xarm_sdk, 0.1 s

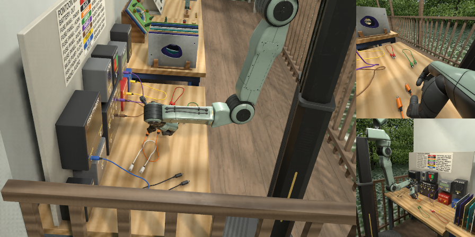R 478 4 43, 45 -30 -84, -68 -73 -10, 17, tips 22 31 129, 23 82 130, 8 52 90, -14 48 79. Base. Camera 80 1264 964, 20 -82 -54, -96 -28 6
arm.set_servo_cartesian([478.1, 4.3, 42.7, -173.0, -31.8, -46.8])
arm.set_gripper_position(128)
arm.move_thumb(22.1, 30.7, 128.5)
arm.move_index(22.8, 81.9, 130.4)
arm.move_middle(7.7, 52.4, 89.6)
arm.move_ring(-13.7, 48.2, 79.4)
base.move(0.0, 0.0, 0.0)

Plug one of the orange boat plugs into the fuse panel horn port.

arm.set_servo_cartesian([480.5, -5.0, 35.4, -174.9, -31.0, -47.3])
arm.set_gripper_position(130)
arm.move_index(22.5, 81.8, 130.3)
arm.move_middle(7.4, 52.7, 88.9)
arm.move_ring(-13.7, 48.2, 79.5)
